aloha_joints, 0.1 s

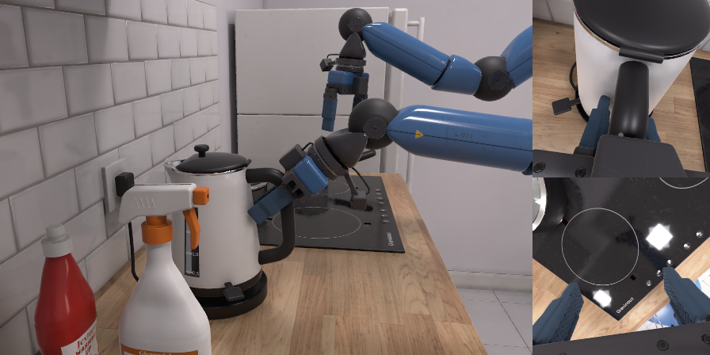R joints 0 45 73 1 -112 -140, 682 -216 226, 9 1 -100, -63 -77 -6, 94. L joints -2 35 62 0 -47 1, 811 193 150, 77 -3 -64, -2 -100 1, 28. Torso joints 819. Camera 692 904 401, 15 -95 -26, -99 -15 -1
[-0.031, 0.610, 1.088, 0.003, -0.821, 0.011, 0.30, 0.004, 0.777, 1.281, 0.009, -1.963, -2.452, 1.00, 0.819]

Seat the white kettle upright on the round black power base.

[-0.032, 0.587, 1.128, 0.002, -0.802, 0.012, 0.00, 0.005, 0.770, 1.298, 0.010, -1.971, -2.453, 1.00, 0.819]
